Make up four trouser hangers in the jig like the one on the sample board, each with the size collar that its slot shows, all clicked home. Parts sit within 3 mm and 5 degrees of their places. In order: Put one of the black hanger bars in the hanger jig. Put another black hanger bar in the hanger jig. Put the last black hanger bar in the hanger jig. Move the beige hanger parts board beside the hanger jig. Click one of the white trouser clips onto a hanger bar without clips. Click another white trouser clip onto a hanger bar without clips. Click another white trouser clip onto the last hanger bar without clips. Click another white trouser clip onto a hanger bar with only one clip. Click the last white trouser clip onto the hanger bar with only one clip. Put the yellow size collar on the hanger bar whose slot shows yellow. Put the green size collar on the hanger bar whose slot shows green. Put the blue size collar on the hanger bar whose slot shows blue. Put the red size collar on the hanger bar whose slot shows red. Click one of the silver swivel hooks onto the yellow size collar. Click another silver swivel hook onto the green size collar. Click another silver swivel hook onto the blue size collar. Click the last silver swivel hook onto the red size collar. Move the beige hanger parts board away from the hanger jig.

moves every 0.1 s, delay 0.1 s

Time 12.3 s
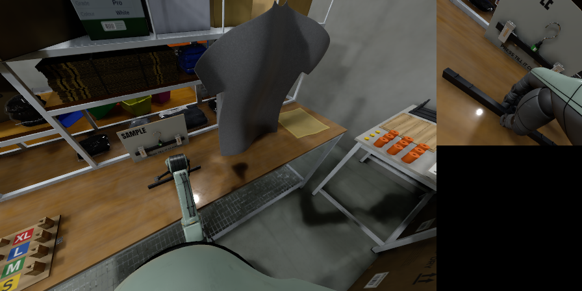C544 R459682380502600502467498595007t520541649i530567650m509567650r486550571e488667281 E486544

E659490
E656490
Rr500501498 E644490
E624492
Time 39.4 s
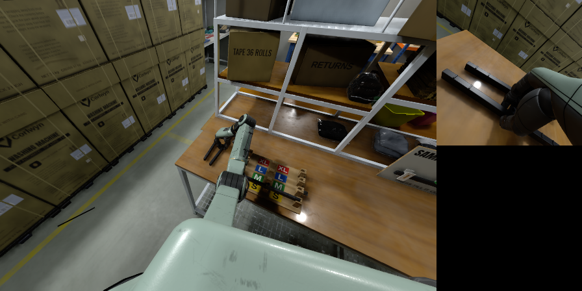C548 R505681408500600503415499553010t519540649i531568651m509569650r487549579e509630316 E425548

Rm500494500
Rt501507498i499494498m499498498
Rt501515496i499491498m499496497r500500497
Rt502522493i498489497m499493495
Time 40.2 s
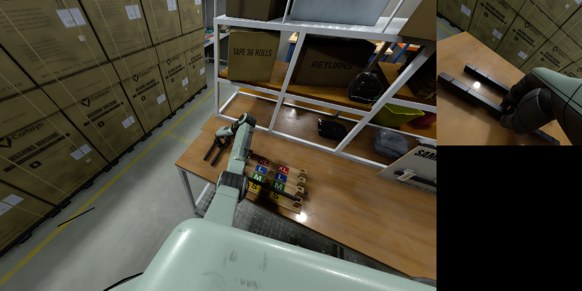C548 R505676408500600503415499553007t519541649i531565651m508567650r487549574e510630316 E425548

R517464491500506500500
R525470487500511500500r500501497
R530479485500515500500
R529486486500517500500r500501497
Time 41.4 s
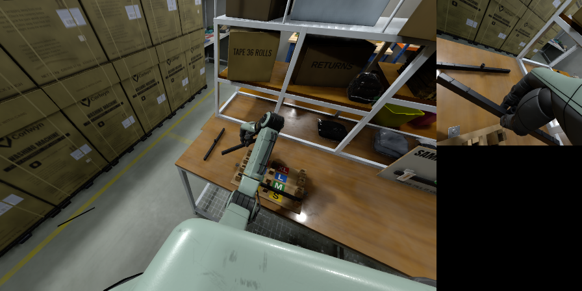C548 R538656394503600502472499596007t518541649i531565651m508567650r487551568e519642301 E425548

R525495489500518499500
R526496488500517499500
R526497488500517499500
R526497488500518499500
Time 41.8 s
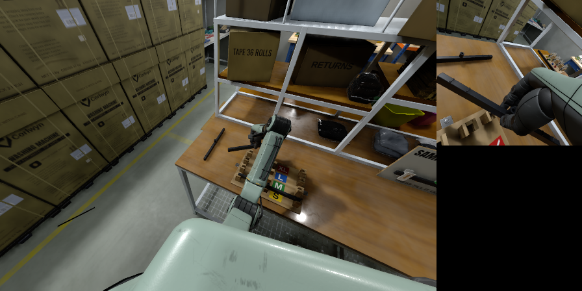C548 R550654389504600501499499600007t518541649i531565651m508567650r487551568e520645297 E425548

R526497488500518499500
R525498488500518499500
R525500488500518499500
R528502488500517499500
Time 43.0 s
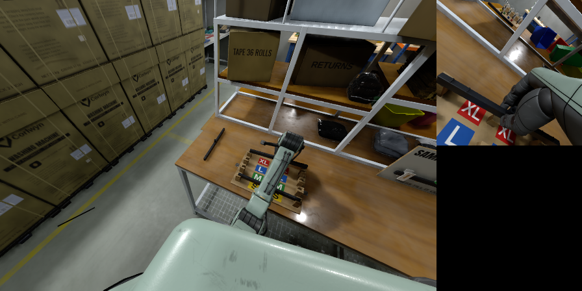C548 R577664377506600498549498587006t518541649i531565651m508567650r487551568e523650288 E425548

hold
R500499500501503500500
R501500500501506500500
R500505500
R500510499
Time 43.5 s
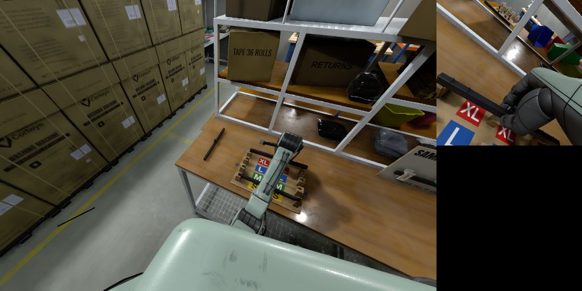C548 R577664377506600499553498585006t518541649i531565651m508567650r487551568e522651288 E425548

R499509500
R498506500501500501500
R498507499502500502500t504522493r500501499
R501508498502500504500
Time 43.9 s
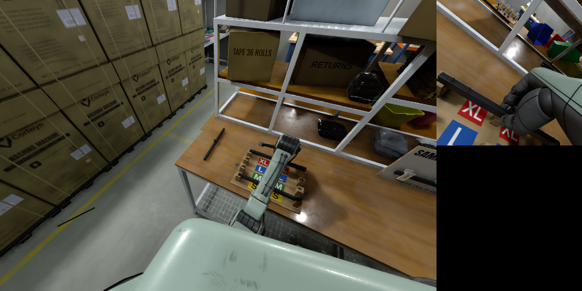C548 R576668377505600500553497585006t518541649i531565651m508567650r487551568e521652286 E425548

R501506499
hold
R499500499
hold
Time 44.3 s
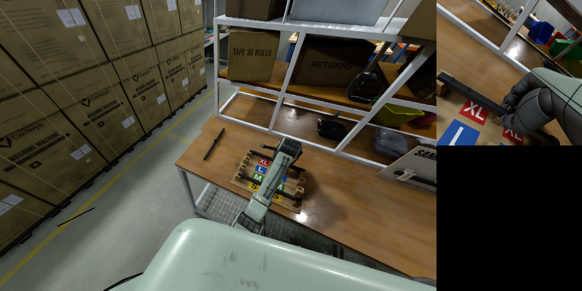C548 R576670377502600501553498585006t519541649i531566651m508567650r486552567e521653286 E425548

Rt503516495i498491497m500493497
Rt501505499i499497499m500497499
R499499499t500499500i500501500m500501500
hold
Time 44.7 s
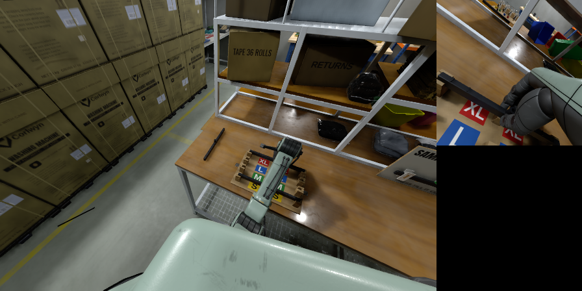C548 R576670377502600501553498585009t519540649i531567651m508568651r486552567e521653286 E425548

R500499500t500499500
Ri500500499m500500499
Rt500497500i500503500m500503500
Rt501494499i500508499m500507499r500498504
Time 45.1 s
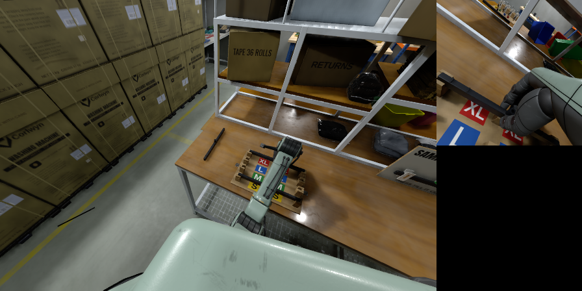C548 R576670377502600501553498585012t518538649i531568651m508570650r486552567e521652286 E425548

R500496499t501492499i499512499m500509500r500497507
R499486499t501493500i500511500m500509500r500497509
R496475501t500497500i500506500r500499507
R487469506501497500500t500501500r500500505
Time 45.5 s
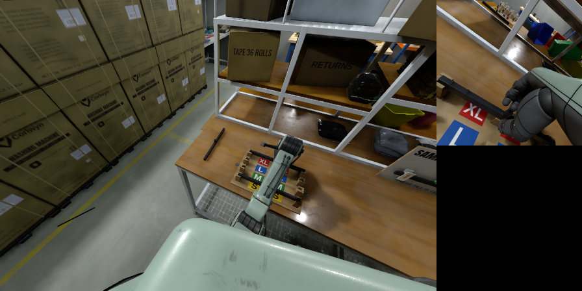C548 R576664377502600502553498585031t519530649i531581650m508580650r487548576e522651288 E425548

R476471511500494500500t500501500r500500503
R466479516500488498500t500501500
R463489518500484497500r500500501
R467494516501482498500
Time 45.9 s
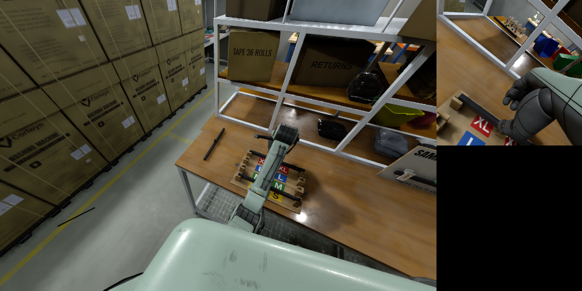C548 R562654383504600503538496592031t519531649i531581650m508581650r487548579e520649293 E425548

R471496515501482498500
R473497514501482498500
R472499514501481498500
R472500514501482498500
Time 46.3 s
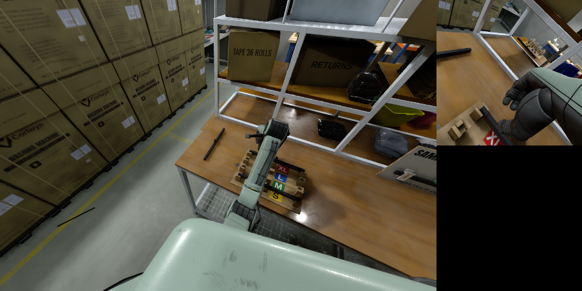C548 R549653390507600505510494599030t519531649i531581650m508581650r487549580e517648296 E425548

R473501514501482498500
R474503514501482498500
R474503514501482498500
R474501515501482498500
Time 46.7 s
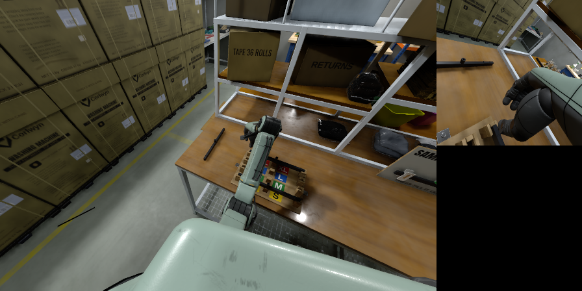C548 R537654396509599509482493598030t519531649i531581650m508581650r487549580e515646299 E425548

R473500515501482498500
R471501514501482498500
R471503513501482498500
R471505513501482498500
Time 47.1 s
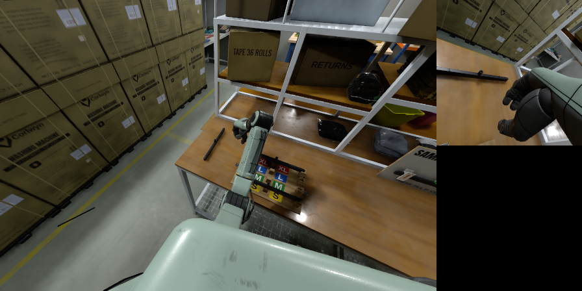C548 R525655402510599512455494589030t519531649i531581650m508581650r487549580e512642304 E425548

R472505514501482497500
R473505515501482497500
R474506514501482498500
R473506513501482498500
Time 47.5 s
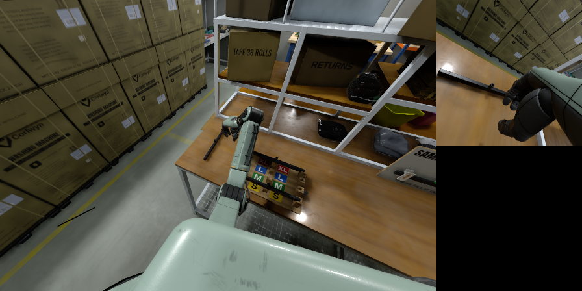C548 R513658409511598516431495572030t519531649i531581650m508581650r487549580e509638310 E425548

R472507513501482498500
R470509515501482498500
R468513516501484498500
R468518517501487498500
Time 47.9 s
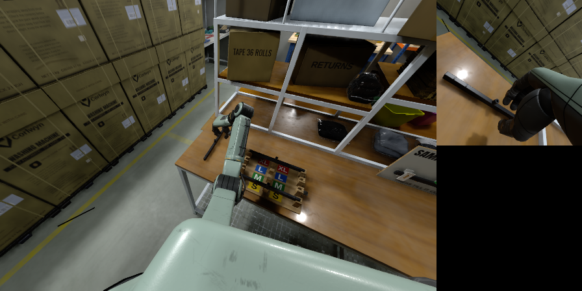C548 R500662415509598520414498551030t519531649i531581650m508581650r487549580e505631316 E425548

R473521516501491499500
R485521509501495500500
R495516502
R500508499
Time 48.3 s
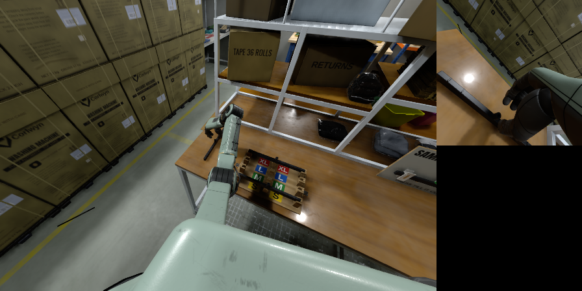C548 R493671420508597521410499543030t519531649i531581650m508581650r487549580e502628319 E425548

R500502499
hold
hold
R501510499t500503500i500497500m500497500
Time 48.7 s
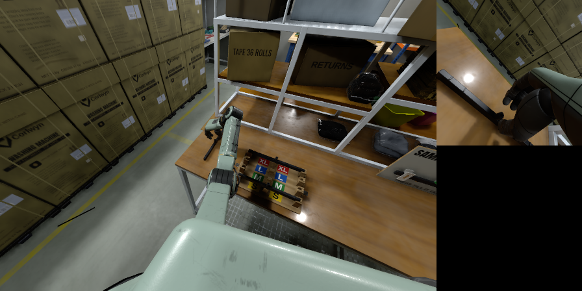C548 R492672420508597521410498543030t519531649i531581650m508581650r487549580e502629319 E425548

R501519497t500505500i500495500m500494500
R501523497t500505500i500495500
R501522499t500504500i500495500m500494500
R501514499t500504500i500495500m500494500
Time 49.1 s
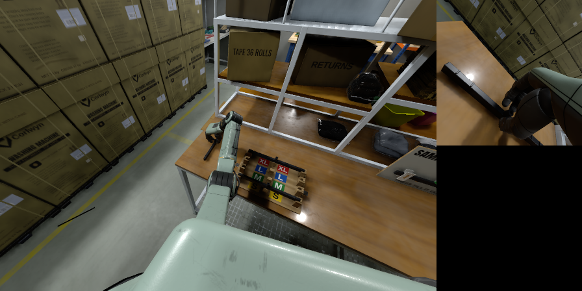C548 R493681419508597521410498543019t520537649i531575650m508575650r487549580e501631317 E425548

Rt500504500i500495500m500494500
Rt500504500i500495500m500494500
Rt500504500i500494500m500494500
Rt499500500i500494500m500499499
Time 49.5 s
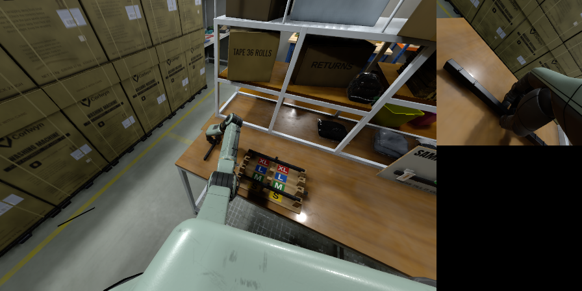C548 R493681419508597522410498543010t520540649i531569650m508568651r487549580e502631317 E425548

Ri500494500
Rt500507498i500498499m500496498
Rt502515495i499496497m500492497r500500497
R500502500t502522493i498493496m499490496r500500496
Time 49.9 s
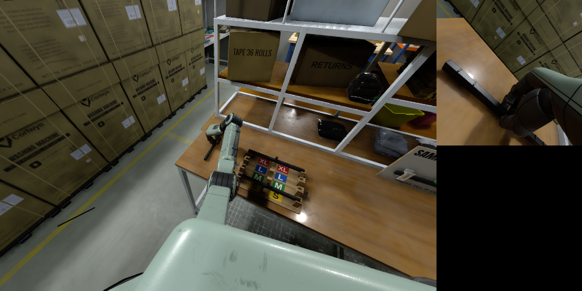C548 R493681419508597522410498543008t519540649i531567650m508567650r487549579e502631317 E425548

R500492500t502521493i498491496m499490496
R501479498i498491497r500500497
R508468494500502499500r500500497
R517465488500505500500t502518494i499492497r500500497
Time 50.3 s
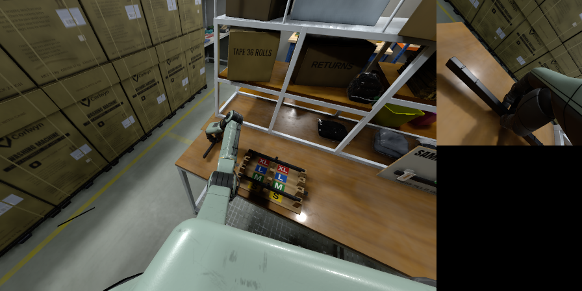C548 R494673418509597522410499544007t519541648i530567650m508567650r487549574e502632317 E425548

R526470481500510500500t502520493i498491496m499490495r500501497
R531478477500515500500r500501497
R530485477500517500500i498491497r500501497
R526488478499518499500r500501497
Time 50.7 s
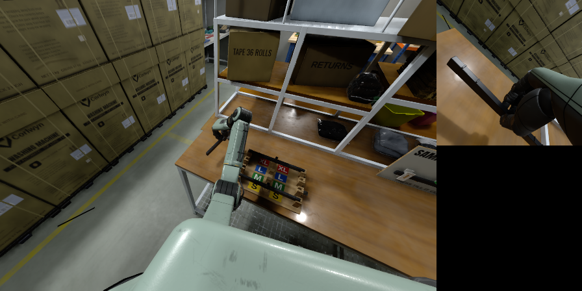C548 R506663409513597521421498561007t520541648i530567650m508567650r487550570e506639309 E425548

R524490479499518499500
R523491481500518500500
R524493482500518500500r500501499
R525494483499518499500
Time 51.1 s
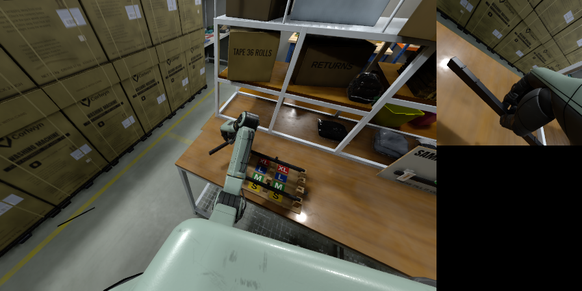C548 R517659400518597516441498581007t520541648i530567650m508567650r487551568e507646302 E425548

R525494482499518499500
R524493481500518499500
R524494482500518499500
R525495483500518499500
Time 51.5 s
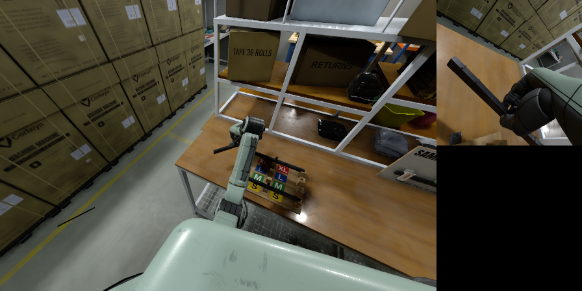C548 R528656392523597510466498594007t520541648i530567650m508567650r486551568e508650297 E425548

R526496482500518499500
R525496482499518499500
R525497482499518499500
R526497483500518499500
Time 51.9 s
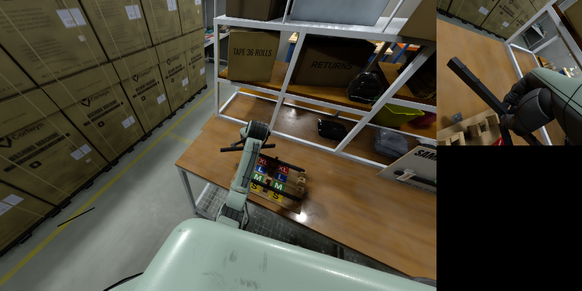C548 R540655384525597503494498600007t520541648i530567650m508567650r486551568e509652293 E425548

R526498482500518499500
R527499480500517499500
R527500480500517499500
R527501481500518499500t501516495i499492497
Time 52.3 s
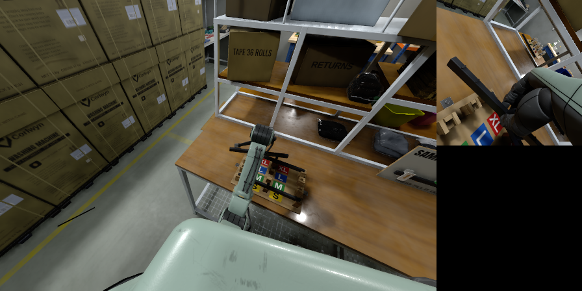C548 R552654376526597497521498598007t520541648i530567650m508567650r486551568e510654289 E425548

R529503480499518499500t502518494i499491497
R532506478499517499500t502519494m500489495
R531511479500513499500
R527516481500509499500
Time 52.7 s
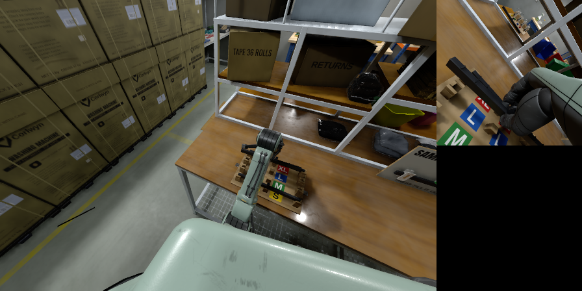C548 R565657366525596491544497590007t520541649i531567650m509566650r486551568e513656285 E425548

R516518489
R506516497t500514496i498494498m498492496
R501510500
hold
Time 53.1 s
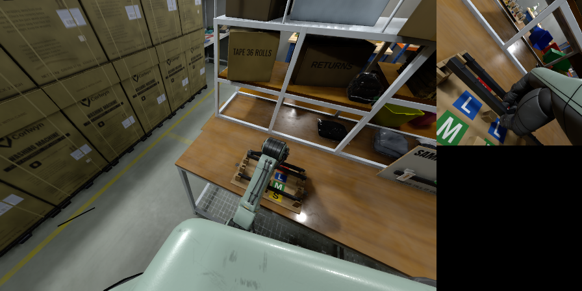C548 R570664363525596489548498588007t520541649i531567650m508566650r486551568e513658281 E425548

hold
hold
R499501501499497500500
R498503502499495499500
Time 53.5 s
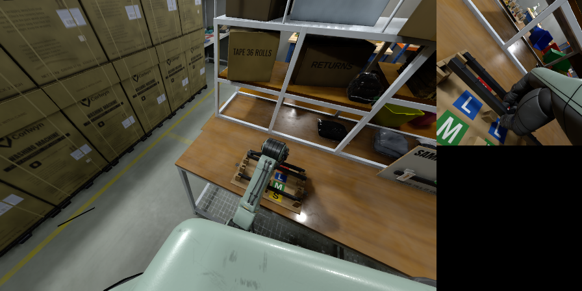C548 R570664364525596489546498589007t520541649i531567650m508566650r486551568e513658282 E425548

R499508501499496499500
R499511500
R499508500
R498505501501500501500
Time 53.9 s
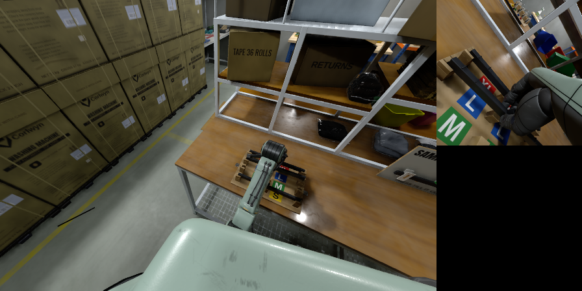C548 R569668364526596489543499590007t520541649i531568650m508566650r486551568e512659280 E425548

R499508501502500503500
R501511500503500504500
R501507500502500503500t501516495i499493497m500491496
R500502500t501514496i499494498m500492497
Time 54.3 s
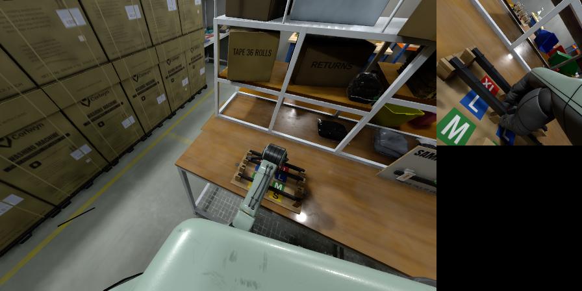C548 R569671365522597492543497590007t519541649i531567650m508566650r486551568e512660279 E425548

Rt501516495i499493497m500491496
Rt501518494i499492497
Rt501515496i499494498m499493497
R499501500t500505499i499498500m499498499
R500500500t500499500i500501500m500501500
hold
Rt500499500i500501500m500501500
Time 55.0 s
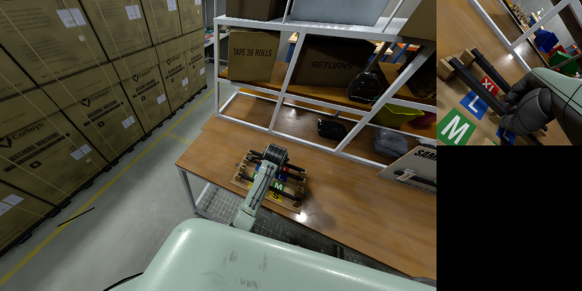C548 R569670364522597492543498590010t520539649i531568650m508567650r486551568e512660278 E425548

Ri500501500m500501500
Rt500497500i500503500m500503500
Rt500494500i500508500m500509500r500499503
R500498500t500491499i500510500m500512500r500498507
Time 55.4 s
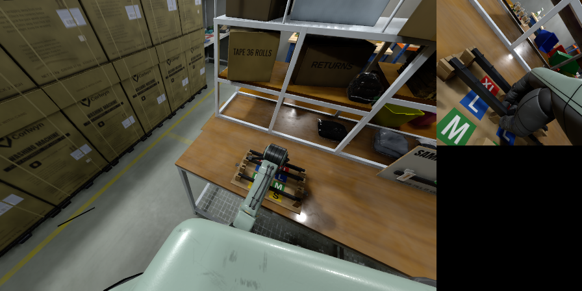C548 R569671364522597492543498590017t519536649i531572650m508571650r487551568e512660278 E425548

R499489500t500494500i500509500m500512500r500497508
R496480501t500498500m500512501r500499507
R488473504t500501500i500502500r500499505
R477471507499499500500m500500501r500500503
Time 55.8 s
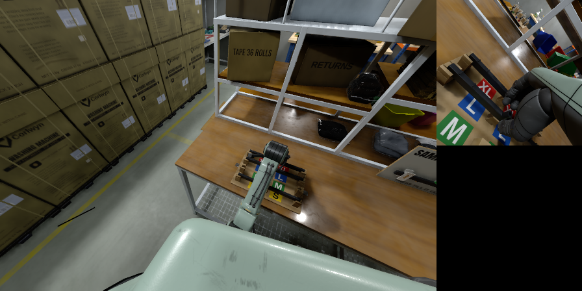C548 R567663365522597492543497590033t519531649i531581650m508584650r487548578e513658281 E425548

R465474508499497500500m500497500r500500502
R456479508500495500500
R450486509500494500500
R449490510499492501500
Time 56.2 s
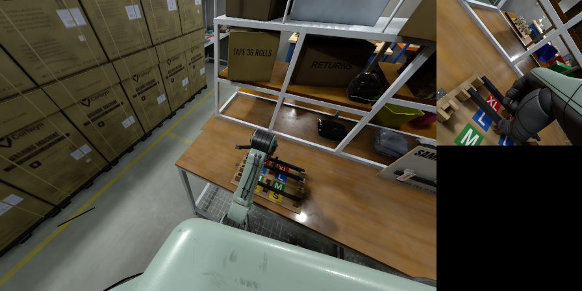C548 R548653369523597494537497593031t519531649i531581650m508581650r487548580e507657287 E425548

R450492511499490501500
R452493510500489500500
R451495508500489501500
R449495507500489501500
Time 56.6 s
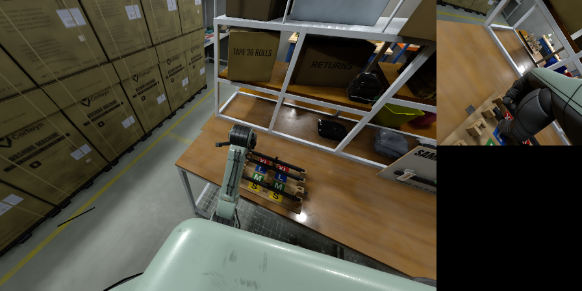C548 R526650373524597497521498598031t519531649i531581650m508581650r487548580e499657289 E425548

R448493507500489501500
R449492506500489501500
R449492506500489500500
R449492506500489500500
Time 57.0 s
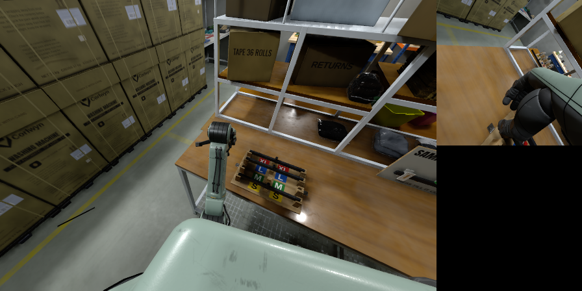C548 R503647376524597501504497600031t519531649i531581650m508581650r487548580e490656292 E425548

R450491506499489501500
R451491506499489501500
R450492505500489501500
R449493504500489501500
